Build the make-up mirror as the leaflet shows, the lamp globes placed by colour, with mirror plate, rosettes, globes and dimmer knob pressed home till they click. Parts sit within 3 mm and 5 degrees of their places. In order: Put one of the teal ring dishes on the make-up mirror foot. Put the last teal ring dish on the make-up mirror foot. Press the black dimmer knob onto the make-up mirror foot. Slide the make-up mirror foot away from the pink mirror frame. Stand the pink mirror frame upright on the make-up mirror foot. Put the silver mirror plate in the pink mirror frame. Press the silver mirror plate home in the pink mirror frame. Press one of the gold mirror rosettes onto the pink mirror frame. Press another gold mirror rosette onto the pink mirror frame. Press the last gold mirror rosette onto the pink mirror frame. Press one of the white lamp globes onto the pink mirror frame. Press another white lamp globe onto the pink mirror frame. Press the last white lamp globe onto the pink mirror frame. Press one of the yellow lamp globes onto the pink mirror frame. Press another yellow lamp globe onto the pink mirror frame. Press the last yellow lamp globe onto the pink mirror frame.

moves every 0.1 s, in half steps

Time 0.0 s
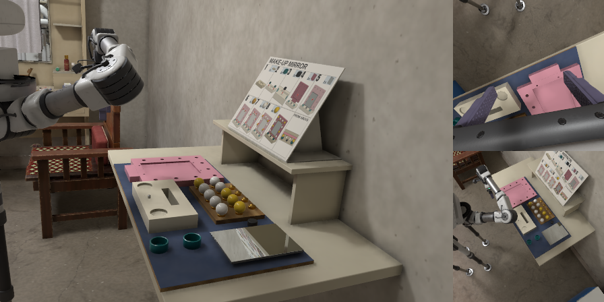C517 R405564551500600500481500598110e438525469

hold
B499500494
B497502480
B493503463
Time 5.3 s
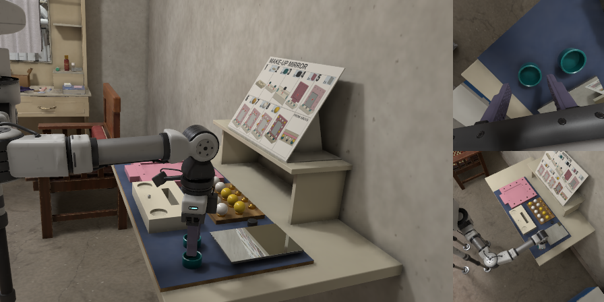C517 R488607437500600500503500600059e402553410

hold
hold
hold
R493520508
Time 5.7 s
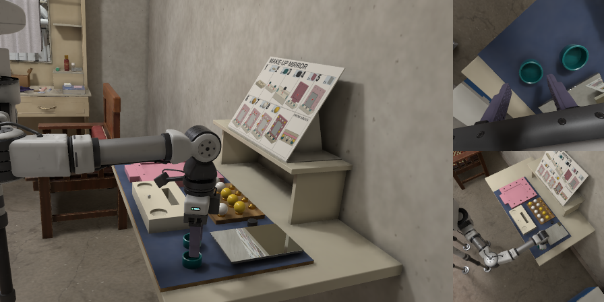C517 R489607436500600500503500600059e403553410

R488540514
R490546510
R495538504500500500480
R500522500
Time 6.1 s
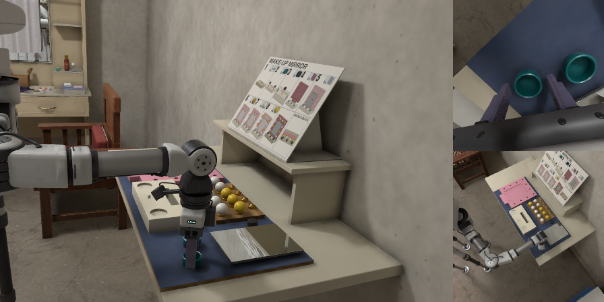C517 R487616438500600500503500600059e402557409

hold
hold
hold
hold
R500496500
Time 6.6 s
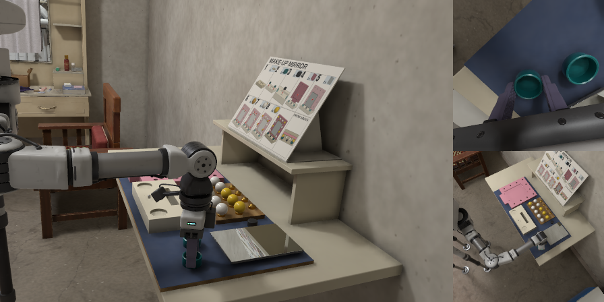C517 R487616438500600500503500600043e402557409

R500476503500500500496
R496450508
R488426521
R479412538
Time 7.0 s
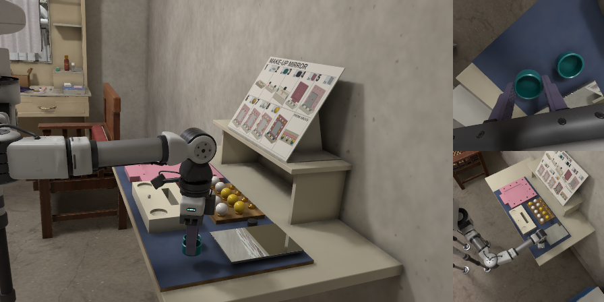C517 R486607440500600500503500600043e401553409

R463414560
R449428578
R438450591
R433470598
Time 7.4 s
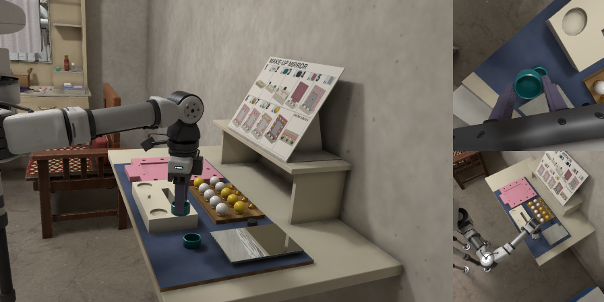C517 R477592456501600499503501600043e400544409

R433494600
R437516600
R450540583
R464554559
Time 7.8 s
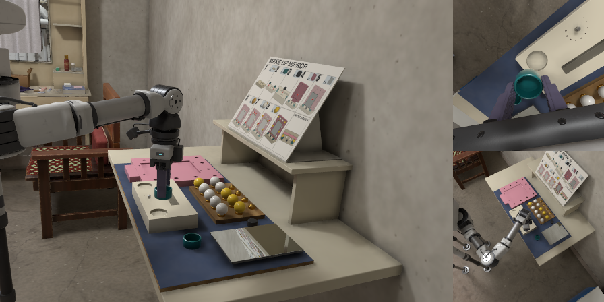C517 R464594475501600499503501600043e401543411

R480552533
R492542516
R498524504
R500508500
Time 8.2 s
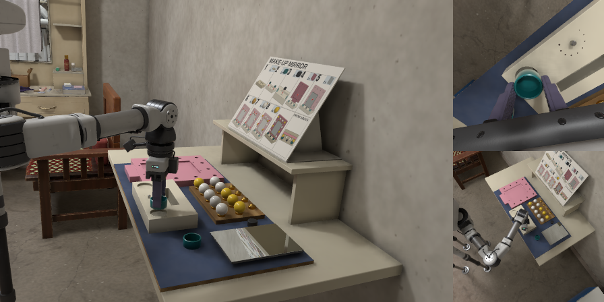C517 R461603480500600500503500600043e403547411

hold
hold
R500506497
R500512497
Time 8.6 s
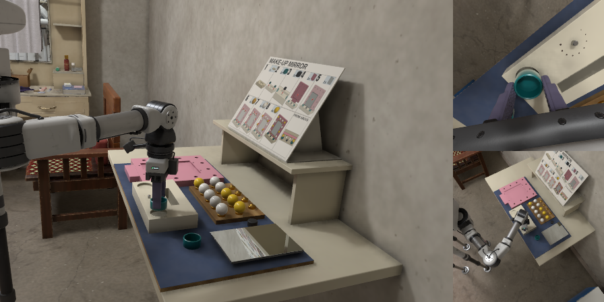C517 R461604480500600500503500600043e403548411

R500516497
R500514500
R500512500
R500510500
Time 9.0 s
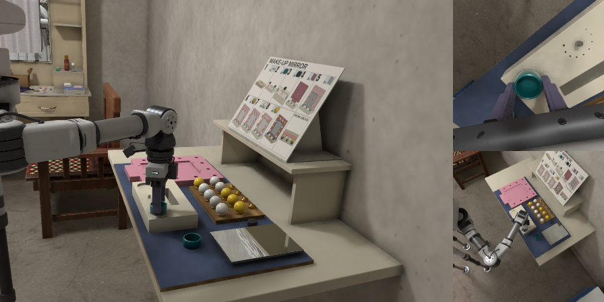C517 R461607479500600500503500600043e403549411

R500510500
R500508500
R500506500
hold
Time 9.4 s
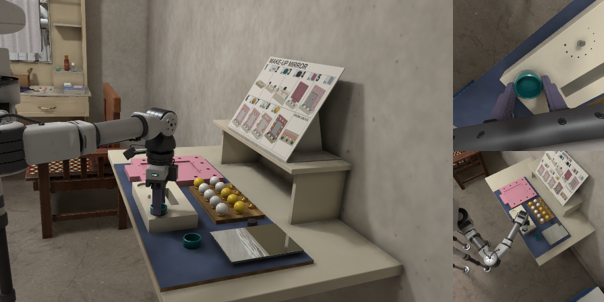C517 R462608479500600500503500600043e403550411

hold
hold
R501502502
R501500502
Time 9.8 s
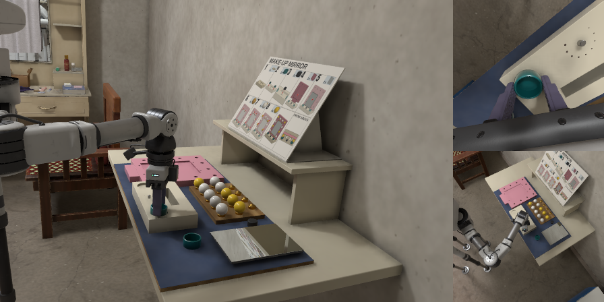C517 R462608479500600500503500600043e403550411

R504500502
R504500502
hold
hold
R501500502500500500517
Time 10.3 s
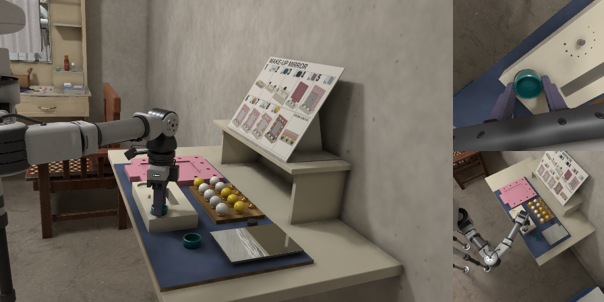C517 R462608480500600500503500600043e403550411

Re500506500
hold
hold
hold
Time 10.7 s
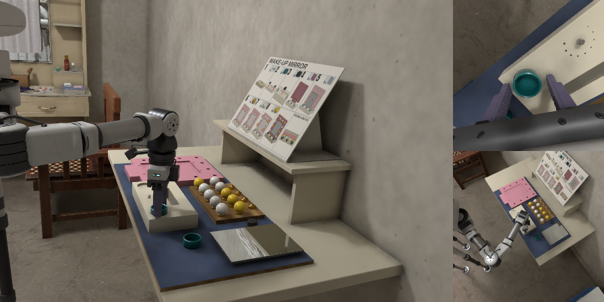C517 R462608480500600500503501600060e404551411

hold
R502488499
R502462499
R510442490
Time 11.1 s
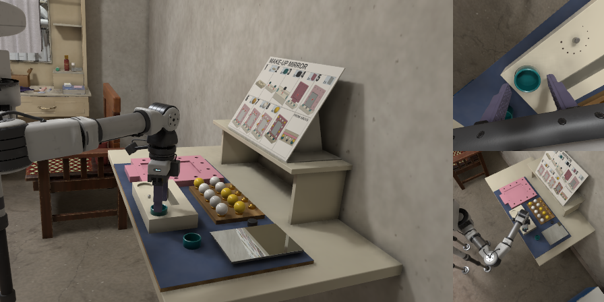C517 R463603480500600500503500600060e404549411

R525432476
R546442458
R564460439
R573490430
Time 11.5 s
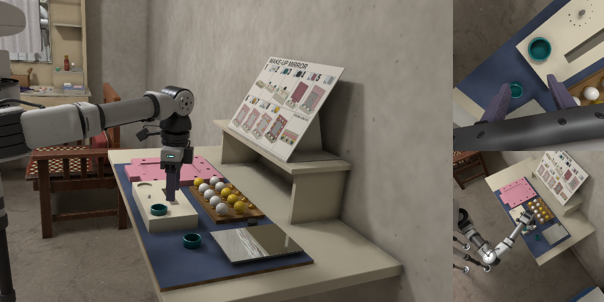C517 R471593471500600500503500600060e404544412

R573524430
R562552443
R544564459
R528560477
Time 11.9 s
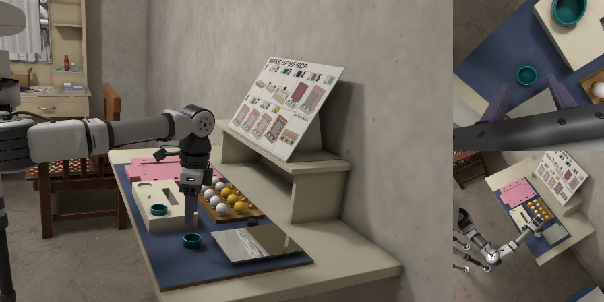C517 R484603458499600500503500600060e407549413

R514546489
R505528496
hold
R500502500
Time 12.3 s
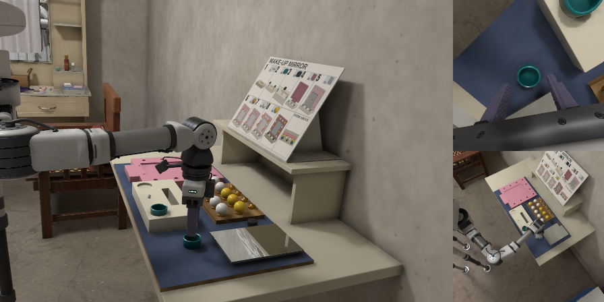C517 R486607458500600500503500600060e407552413

hold
hold
R501522502
R500542503
R500546503
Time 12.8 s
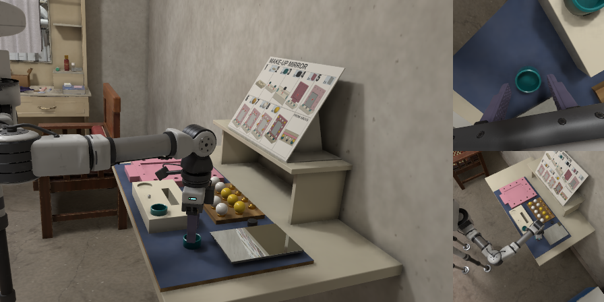C517 R486613458500600500503500600060e407554413

R500534503500500500480
R498518501
hold
hold
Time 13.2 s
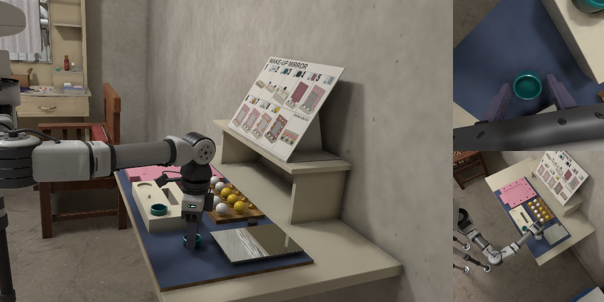C517 R486616458500600499503501600052e407556413

R500500500
hold
R500496500
R500476500
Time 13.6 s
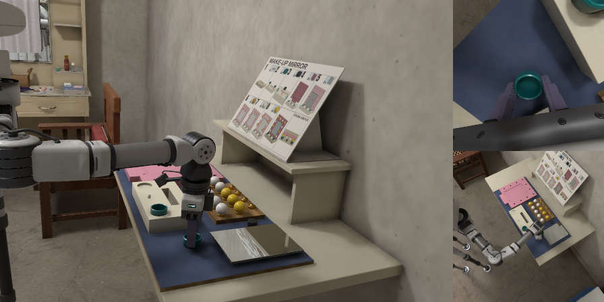C517 R486616458500600500503500600043e407556413

R497450502500500500496
R486428521
R474416545
R460416567
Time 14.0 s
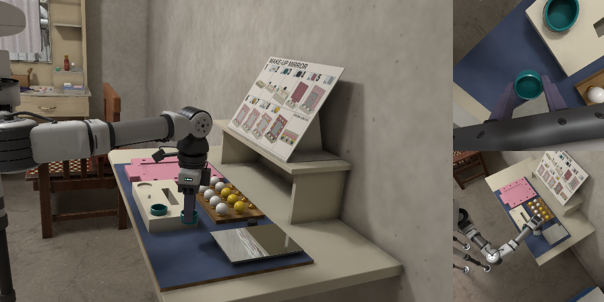C517 R482600464500600499503501600043e407549414

R450424583
R440440593
R436454601
R430470607
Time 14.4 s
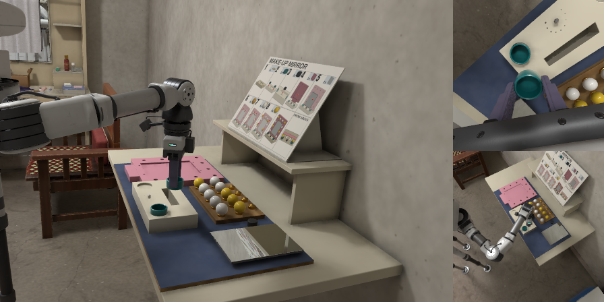C517 R469588485500600499503501600043e409541417

R428484611
R427500610
R426512605
R430528603
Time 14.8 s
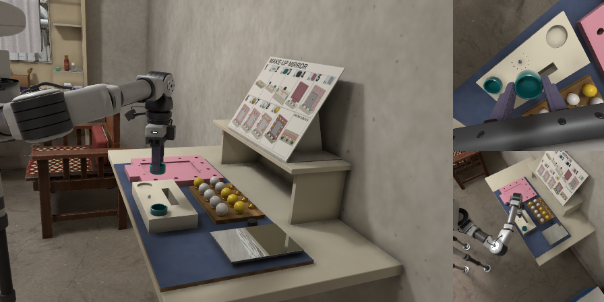C517 R454589507500600499503501600043e416537424

R434540599
R447554580
R460562557
R480556533
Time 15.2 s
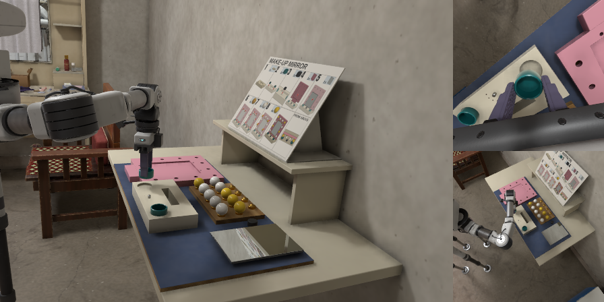C517 R444600523500600499503501600043e425539434

R492540516
R498522504
hold
hold
hold
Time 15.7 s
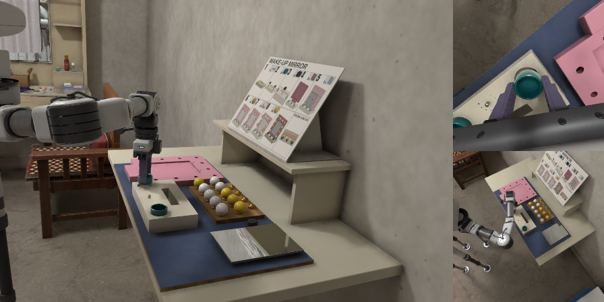C517 R443604524500600500503500600043e427542435

R500500497
R499502496
R499508496
R499510498
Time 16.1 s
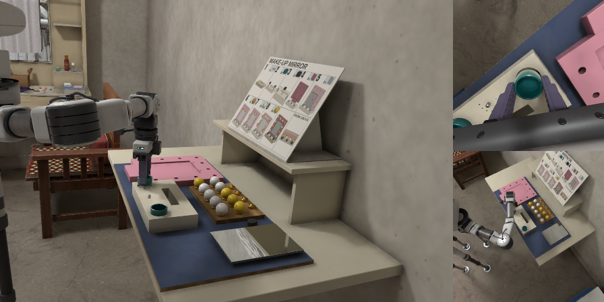C517 R443605523500600500503500600043e426542435

R500510500
R500510500
R500508500
R500508500
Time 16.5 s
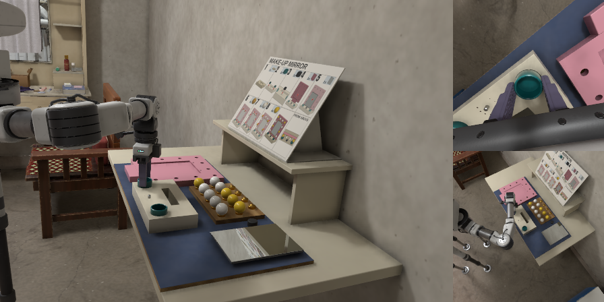C517 R443607523500600500503500600043e427543435

hold
hold
hold
R500500500500500500517
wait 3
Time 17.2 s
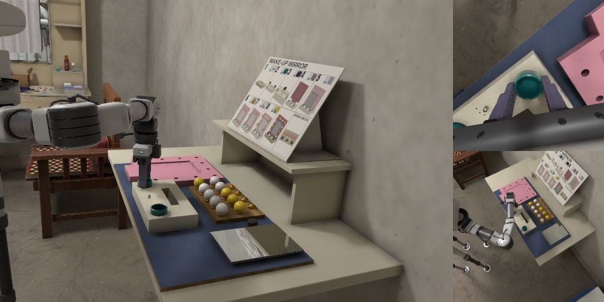C517 R443608523500600500503500600043e427543435

hold
hold
R502486499500502500500
R502460499500508500500
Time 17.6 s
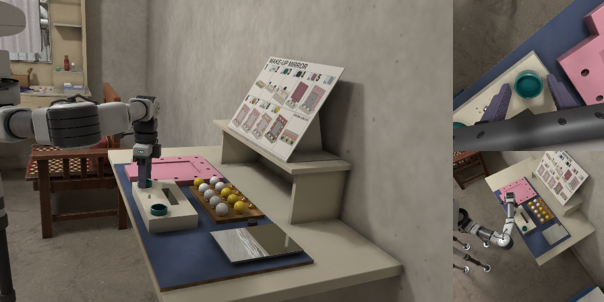C517 R443607523500600500503500600060e427543435

R517436492500520500500
R537424482500536500500
R563426470500544500481
R584440462500544500500
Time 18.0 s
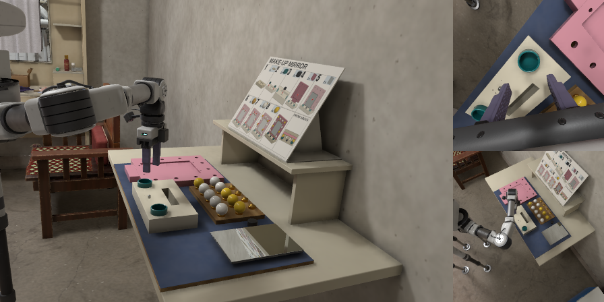C517 R451592519500600500525500597060e424535433

R599456456500536500500
R606472451500526500500
R609490448499522498500
R611506452499522498500
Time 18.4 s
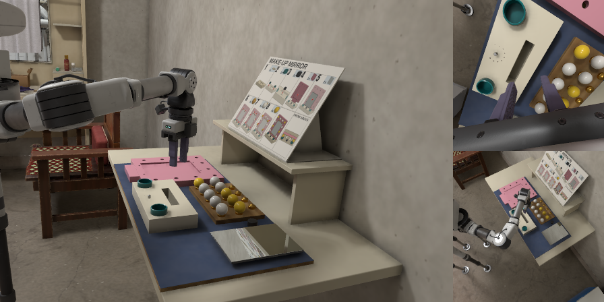C517 R472585509499600500546500589041e423534434

R612520453499526498500
R609530456499530498500
R608540457499532498500
R606546458500534497500
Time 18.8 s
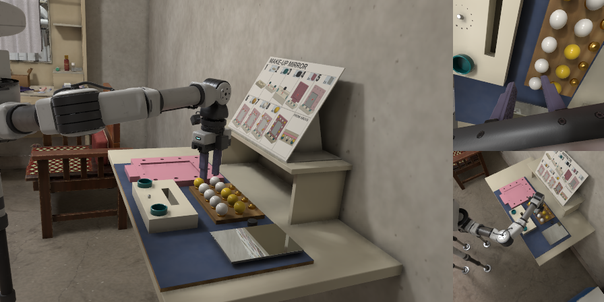C517 R495591500499600500564501577041e429538439

R607548460500534497500
R607550462499534498500
R596550468499532498500
R578548474499530498500
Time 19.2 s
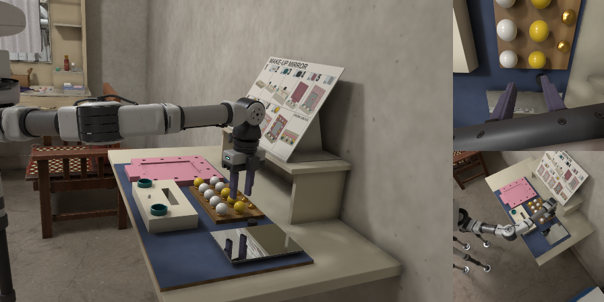C517 R517601491499600500581501558041e436545451

R556542481499522498500
R533538490498514497500
R515528496499508498500
hold
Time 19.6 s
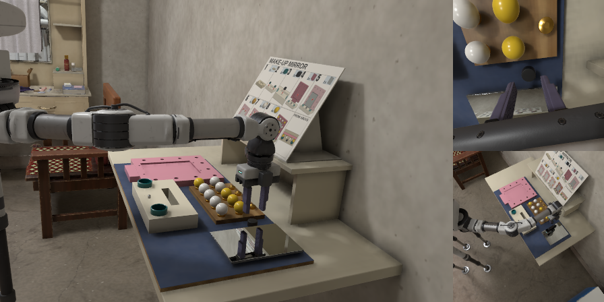C517 R525608488499600500588501548041e440550458

hold
hold
hold
R500522503
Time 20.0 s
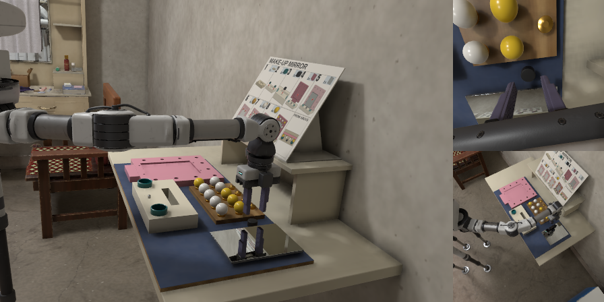C517 R525608488500600500588500548041e440550458

R499542506
R498548504
R497538502499500498476
R498522501
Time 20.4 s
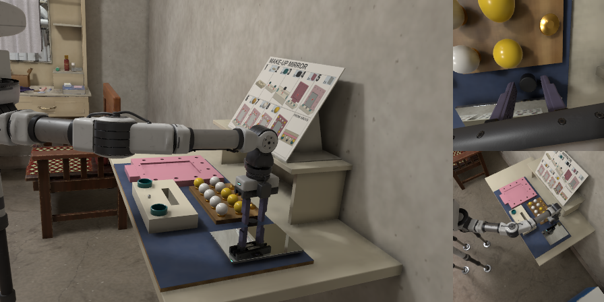C517 R524617489500600499588500548041e440554458

R500508500502500499500
hold
R500500500
hold
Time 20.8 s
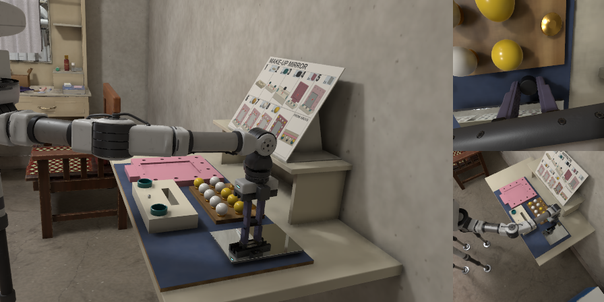C517 R524618489500600500588500548027e440555457

R500496500
R500476500
R496452501
R474428502
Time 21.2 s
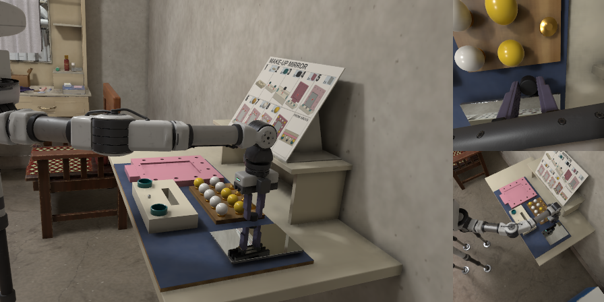C517 R524611489501600500588499548027e440552457

R450414503
R424414505
R405424506
R391436504
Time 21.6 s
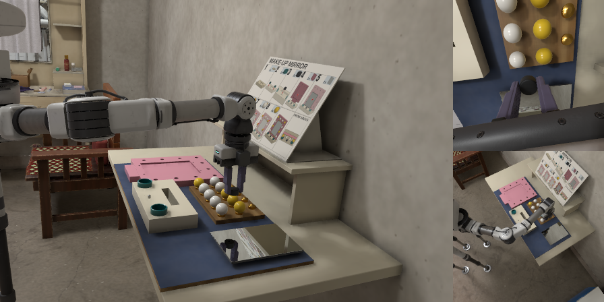C517 R507594490501600500588499548027e432541443

R384446505
R380462513
R378476521
R377494523
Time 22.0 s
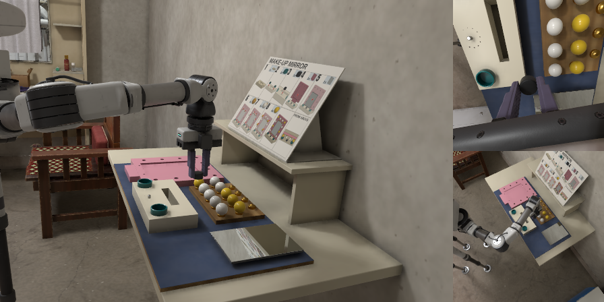C517 R482587494501600500588499548027e420534430

R377508523
R378524527
R384538529
R408554524
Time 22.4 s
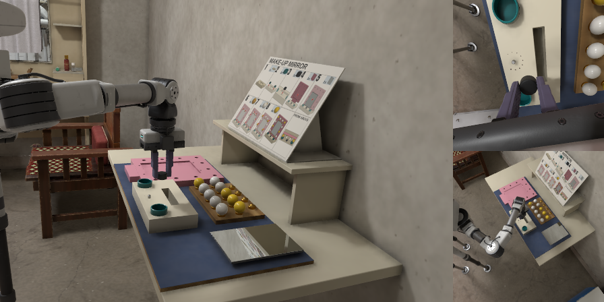C517 R457593499501600500588499548027e412532422

R438562517
R466556511
R484542505
R494522502
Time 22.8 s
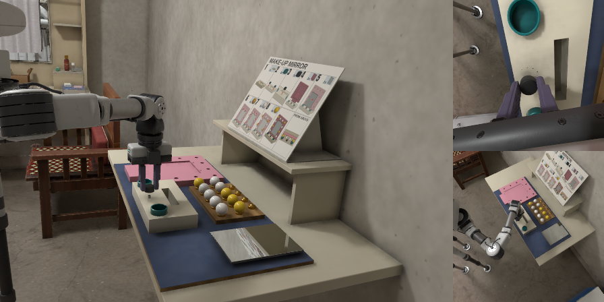C517 R451603501500600500588500548027e411536420

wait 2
R500500500
hold
R500504497
R502508496
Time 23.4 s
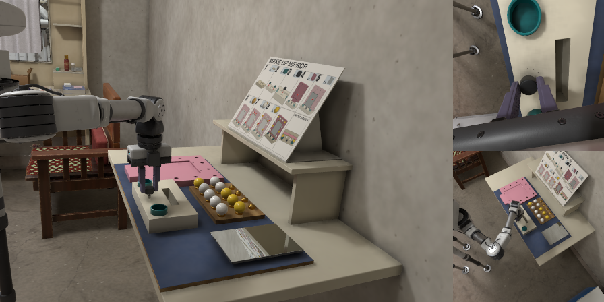C517 R451604501500600500588500548027e411537420

R500512497
R500512500
R500512500
R501512502
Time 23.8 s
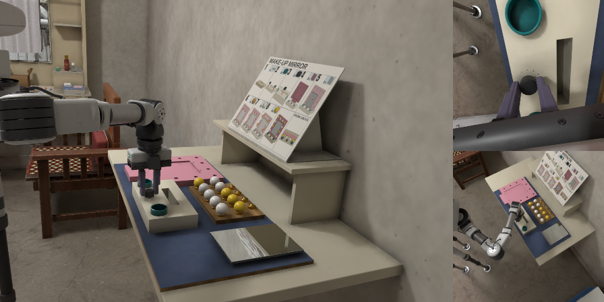C517 R451606501501600500588499548027e411538420

R500514500
R500512500
hold
hold
R499502498
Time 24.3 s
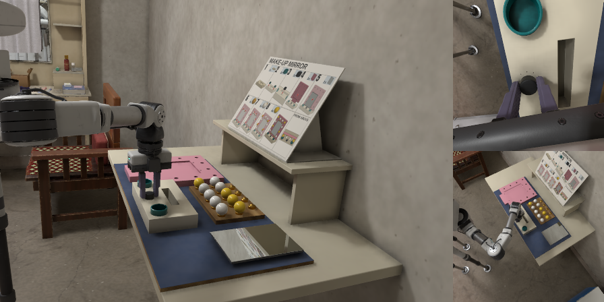C517 R451608501500600500588500548027e412539420

R499500498
hold
hold
R499500498500500500514
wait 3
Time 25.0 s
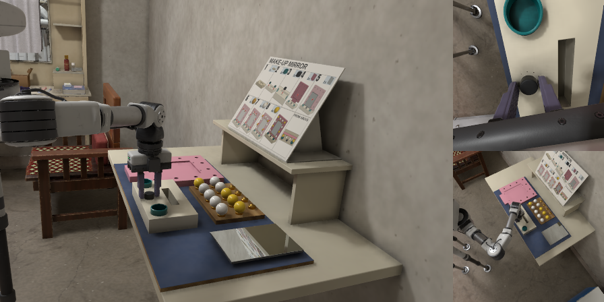C517 R451608501500600500588500548041e412539420

hold
hold
R500486500500500500540
R498458501500502500540
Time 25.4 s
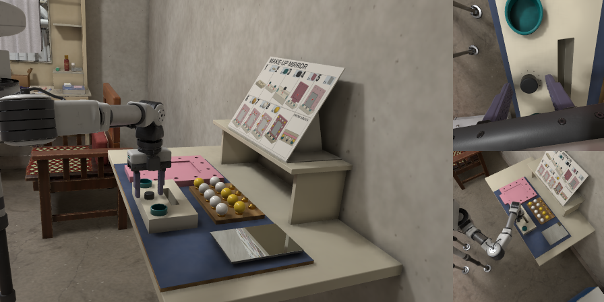C517 R451606501500600500588500548062e412538419

R498442501500504500532
R501444502500508500500
R510470503498510501500
R516506505500512500500
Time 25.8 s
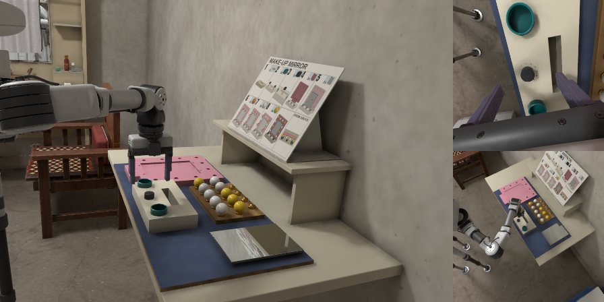C517 R452597501500600500591500542087e411533420

R515532506500510500500
R508538504500506500500
R502528503
hold
